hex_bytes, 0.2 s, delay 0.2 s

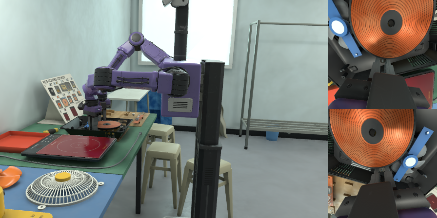R -344 460 1692, 3 100 1, -91 3 -42, 16. L -358 459 1526, 3 100 1, 81 -1 -58, 16. Base. Camera 510, 1 22 98, 100 -4 0

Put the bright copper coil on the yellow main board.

800800800800800800ABB8008008008097FD7F5ABF800800800
